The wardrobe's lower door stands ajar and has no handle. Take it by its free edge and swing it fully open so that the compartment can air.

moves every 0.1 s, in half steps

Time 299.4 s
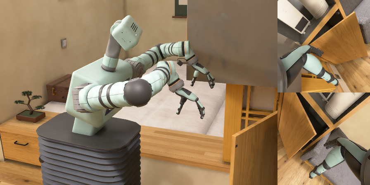C519 R547640583500600500591500460081t513490603i518589604m503589605e494594524 L575640670500600500409500540081t513510603i518411604m503410605e529613748

R497496500 L497496500
R496490499e496486502 L494488500e497482500
R494472500500500497500e485456508 L493472502499500499500e487452502
R493454502e476432514 L493454502500500497500e479418502
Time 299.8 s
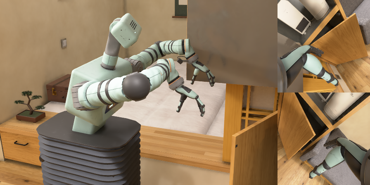C519 R547636583501600500591499460081t513490603i518589604m503589605e493589525 L575636670500600499409501540081t513510603i518411604m503410605e527609749

R493444502e475426515 L492444503e479406499
R496450499e481442512 L494450500e484416496
R500460497500500500500e485454510 L499458499e484418496
R500468497e489460509 L500466500e483414495
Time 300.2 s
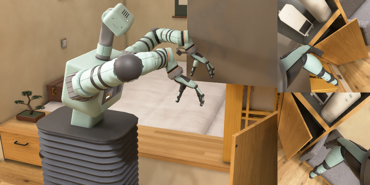C519 R547626583501600499591499460081t513490603i518589604m503589605e487574527 L575626670501600500409501540081t513510603i518411604m503410605e523591748

R499464499e488454510 L499464499e476390488
R499462499e488454510 L497462500e465358476
R497474497501500501500e492462509 L496472502e463344457
R500492497e497480506 L499488501499500501500e476386458
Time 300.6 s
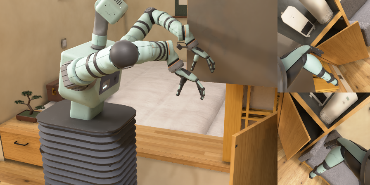C519 R547620583500600500591500460081t513490603i518589604m503589605e485564530 L575620670501600500409501540081t513510603i518411604m503410605e516562743

hold
hold
hold
hold
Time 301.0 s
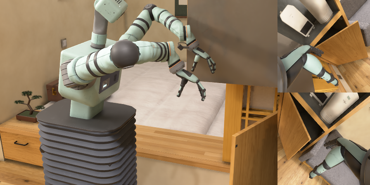C519 R548621582500600500591500460081t513490603i518589604m503589605e485563530 L576621670499600499409500540081t513510603i518411604m503410605e515557741

hold
L493496499501502499500
L496506499500510497500
L500516500498520493500
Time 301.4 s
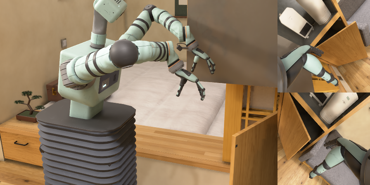C519 R547621582500600500591500460081t513490603i518589604m503589605e485563530 L575622670501600499411501545081t513510603i518411604m503410605e516558742

L500528500497530489500e511572538
L497536494495538482500e513598545
L494542486492542476500e510620545
L491542478492544471500e506628535
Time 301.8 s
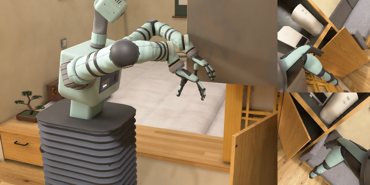C519 R547621583500600500591500460081t513490603i518589604m503589605e485563530 L576631667515599493429516569081t513510603i518411604m503410605e518579751

Re501504499 L488540469492544465500e499642524
L486534459490540461500e493648513
L486524454490534458500e490644496
L486514454490528458500e485632484
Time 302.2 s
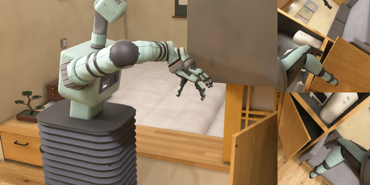C519 R547621582500600500591500460081t513490603i518589604m503589605e485563530 L574638658540589478460538583081t513510603i518411604m503410605e517610754

L487506458490520464500e484612477
R496498499 L487500466492512471500e485588475
L491498478495508479500e489560479
L494496486498504487500e495530487
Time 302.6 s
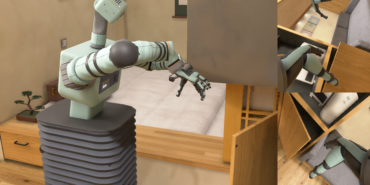C519 R547621582500600500591500460081t513490603i518589604m503589605e485563530 L573639651554578470476549584081t513510603i518411604m503410605e513629749

Le500510494
L497496500
hold
hold
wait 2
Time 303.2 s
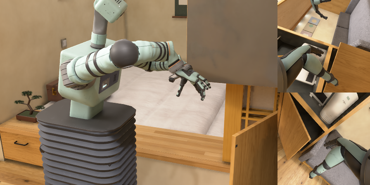C519 R547621582500600500591500460081t513490603i518589604m503589605e485563530 L573639651555578470476549584081t513510603i518411604m503410605e513631749

L496494499
L496492499
L496494499
hold
hold
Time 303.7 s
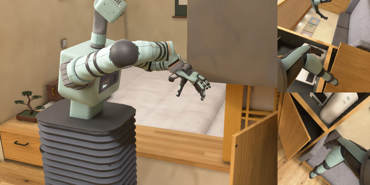C519 R547621582500600500591500460081t513490603i518589604m503589605e485563530 L573638651555578470477549584081t513510603i518411604m503410605e513630749

L496508480504498496500t500498501i500502501m500503500
L494520459510496490500t500492501i500508501m500508500
L492530441515496487500t500489501i500511501m500512500
L492538427519494482500t500488500i500512500m500512500
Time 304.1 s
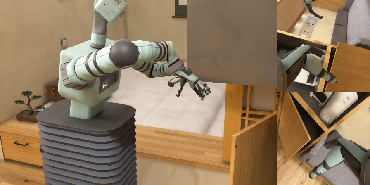C519 R547621583500600500591500460081t513490603i518589604m503589605e485563530 L572643644560576476477545586072t513503605i518419606m503418605e517640740

L493544414522492479500t500489500i500510500m500511500
L492548405523492478500t500491500i500505500m500503500
L494550401525492476500t500497500i500501500m500501500
L494550401525492476500t500494500i500503500m500502500
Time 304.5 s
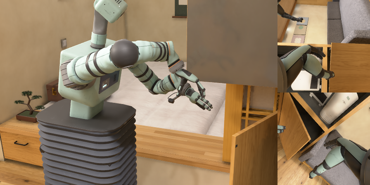C519 R547621582500600500591500460081t513490603i518589604m503589605e485563530 L572654624573568493478533592053t513492604i518427606m503426605e520657715

L496550401525492476500t501484498i500510499m500507499
L499552401525492476500t500498500i500501500m500501500
L502552401525492476500t500505500i500498500m500501500
L505550401525492476500
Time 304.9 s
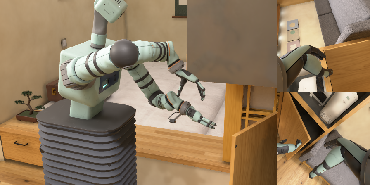C519 R547621582500600500591500460081t513490603i518589604m503589605e485563530 L573665603584553510477519595045t513487604i518431605m504429605e519663690

L511548401525492476500
L513546403525492476500e509478388
L518540413522492479500
L523532426519494482500
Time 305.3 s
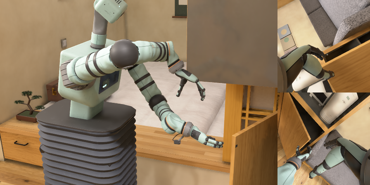C519 R547621582500600500591500460081t513490603i518589604m503589605e485563530 L576675582591534525472506596051t513492604i518429605m504429605e519659666

L521522443515496487500
L517514461510498493500
L511506483506500497500
hold
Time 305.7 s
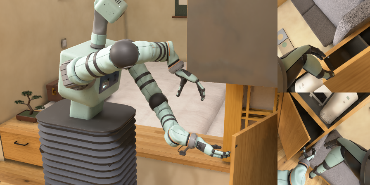C519 R547621582500600500591500460081t513490603i518589604m503589605e485563530 L580678572593524529470500595051t513492604i518429605m504429605e519653653

hold
hold
hold
L500498503
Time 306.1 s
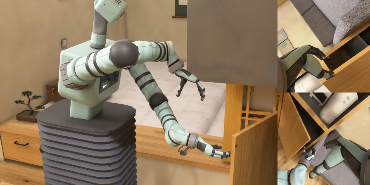C519 R547621582500600500591500460081t513490603i518589604m503589605e485563530 L580678572593524529470500595051t513492604i518429605m504429605e519653653

L502500504
L500498506
hold
hold
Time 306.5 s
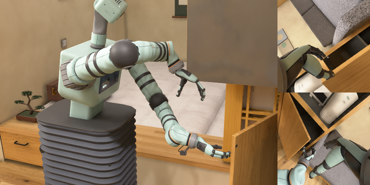C519 R547621582500600500591500460081t513490603i518589604m503589605e485563530 L580678573593524529470500595051t513492604i518429605m504429605e519654654

L510502504t500498500i500502500m500502500
L522508509t500494500i500505500m500505500
L535512519
L545512528t500495500i500505500m500505500
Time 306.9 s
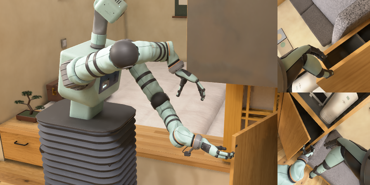C519 R547621582500600500591500460081t513490603i518589604m503589605e485563530 L586681575593524529470500595042t513488604i518433605m504434605e521653654

L542508531t500496500i500505500m500505500
L532504530t500496500i500505500m500505500
L524502525t500496500i500505500m500505500
L518500516t500496500i500505500m500505500
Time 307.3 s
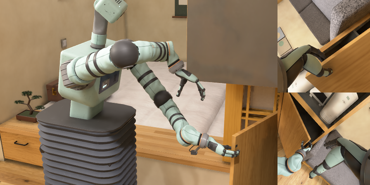C519 R547621582500600500591500460081t513490603i518589604m503589605e485563530 L594683581593524529470500595031t513483604i518439605m504440605e525652658

L513500512t500496500i500505500m500505500
L509500511t500496500i500505500m500505500
L506498508t500496500i500505500m500505500
L504496507t499496500i500505500m500505500
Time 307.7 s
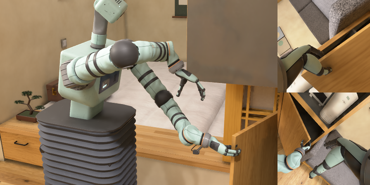C519 R547621582500600500591500460081t513490603i518589604m503589605e485563530 L596683583593524529470500595021t513479604i518445605m504446605e526652660

Lt499496500i500505500m500505500
L500498503t500501500i500506500m500505500
L500498503t500502500i500501500m500503500
Lt501492498i500505498m500501499
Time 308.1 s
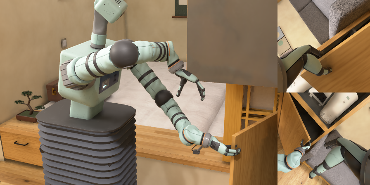C519 R547621582500600500591500460081t513490603i518589604m503589605e485563530 L596684583593524529470500595018t513480605i518448606m504450606e526652660

Lt501483496i500507497m500502499
Lt502478493i499511495m500504497
Li499511496
Li499513496m500506497
L496494499
Lt501482494
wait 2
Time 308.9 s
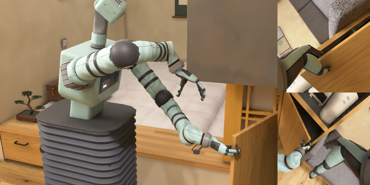C519 R547621582500600500591500460081t513490603i518589604m503589605e485563530 L596684583592524530470500595015t513476604i517449606m503449605e526652660

L488494508500502500500
L479494519500504500500
L467494532e502518548
L459494544499506499500e498522561
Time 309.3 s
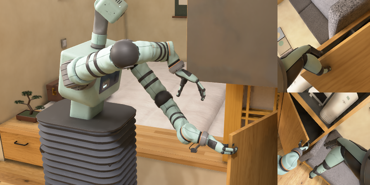C519 R547621582500600500591500460081t513490603i518589604m503589605e485563530 L593683587593525528471500596014t513476604i517449606m503449605e526655666

L451496558499508499500e490528578
L445496571501508499500
L439496583501510499500
L440496591500510497500
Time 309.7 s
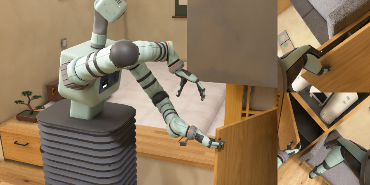C519 R547621582500600500591500460081t513490603i518589604m503589605e484563530 L582683602594525522478500597014t513476604i517449606m503449605e523661687

L443496597500508497500
L446496600500508497500e480492613
L450496601500510497500
L456496604501510499500
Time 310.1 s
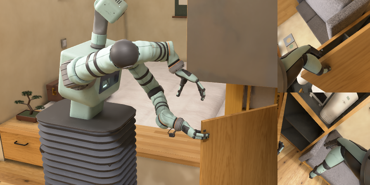C519 R547621582500600500591500460081t513490603i518589604m503589605e485563530 L570683623596524514485501599013t513476604i517450605m503450605e518660712

L460496605501508499500
L464496606500508497500e478446603
L470498606500508497500
L474498607500510497500
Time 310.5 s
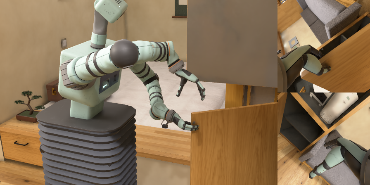C519 R547621582500600500591500460081t513490603i518589604m503589605e485563530 L563683646597524507493500600013t512475604i517450605m503450605e513648736

L480496610500510497500
L484496608501508499500e480412571
L490498608501508499500e487410559
L494498609500508497500e490412546
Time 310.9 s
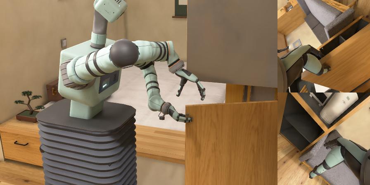C519 R547621583500600500591500460081t513490603i518589604m503589605e485563530 L560683670597523499501500600013t512476604i517450605m503450605e508628752

L498498610500508497500
L504498610501508499500
L508496609501508499500
L512496607499508499500
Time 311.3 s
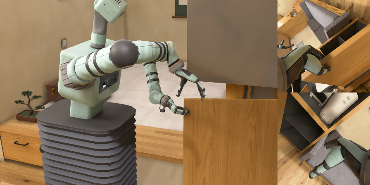C519 R547621582500600500591500460081t513490603i518589604m503589605e485563530 L561683694597522492509500600013t512476604i517451605m503450604e507610759

L516498600499506499500
L517498587501506499500
L517496573501504499500
L515496560499502499500
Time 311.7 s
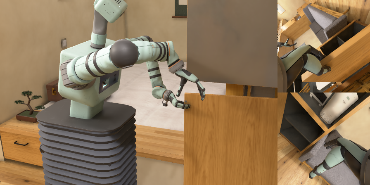C519 R547621583500600500591500460081t513490603i518589604m503589605e485563530 L565684714596522485515500599013t512476604i517451605m503450604e507603759

L513498548499502499500
L510498536
L508496527501500499500
L505496521
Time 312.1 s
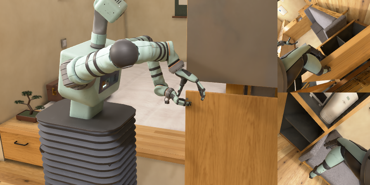C519 R547621582500600500591500460081t513490603i518589604m503589605e485563530 L568684722596521483518500598013t511476604i517451605m503450604e507603759

L503496514500500500500
L502496510
L502496507t504481494i500510496m500505499
hold
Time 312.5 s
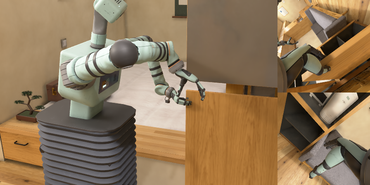C519 R547621582500600500591500460081t513490603i518589604m503589605e485563530 L568683724596522482518501598013t512475604i517450605m503449605e507603759

hold
Lt503483494i499512495m501508497
Lt502487496i499510497m501506498
L500498503t501496499i500503499m500502499
L499498504t500501500i501500500m499500500
